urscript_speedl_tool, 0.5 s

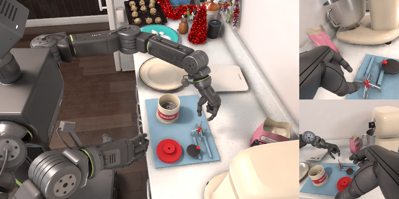R -61 500 296, 6 65 76, 100 -4 -4, 81, tips 13 -10 103, 18 89 104, 3 90 105, -11 90 102, -24 88 86. L 203 676 490, -17 95 -26, -84 0 54, 13, tips 13 -21 105, 13 -58 106, 5 -37 62, -9 -34 55, -18 -33 50. Base. Camera 784, 0 77 64, 100 0 0

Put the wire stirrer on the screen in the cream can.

speedl(in_tool([0.000, 0.000, 0.000, 0.00, 0.00, 0.00]), a=5) # right
rq_move(0) # right
set_thumb([0.000, 0.000, 0.000]) # right
set_index([0.000, 0.000, 0.000]) # right
set_middle([0.000, 0.000, 0.000]) # right
set_ring([0.000, 0.000, 0.000]) # right
set_little([0.000, 0.000, 0.000]) # right
speedl(in_tool([0.002, 0.001, 0.083, 0.00, 0.00, 0.00]), a=5) # left
rq_move(209) # left
set_thumb([0.000, 0.000, 0.000]) # left
set_index([0.000, 0.000, 0.000]) # left
set_middle([0.000, 0.000, 0.000]) # left
set_ring([0.000, 0.000, 0.000]) # left
set_little([0.000, 0.000, 0.000]) # left
set_base([0.000, 0.000, 0.000])
